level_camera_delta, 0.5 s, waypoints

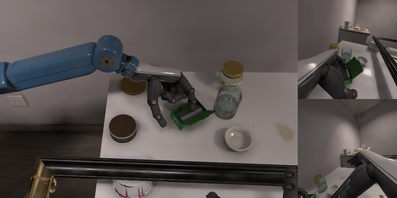R 210 568 203, 10 53 84, 91 -39 13, 136, tips 21 -15 175, 30 148 177, 6 149 178, -18 150 173, -40 147 146. L 89 722 494, 35 75 -56, -85 0 -53, 58, tips 21 -12 177, 21 -121 178, 9 -62 105, -14 -57 94, -30 -55 85. Camera 790, 0 80 61, 100 0 0

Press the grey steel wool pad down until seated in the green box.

R501501501500500500500 L499528500500501501501t500501500m500500500r500500500l500500499
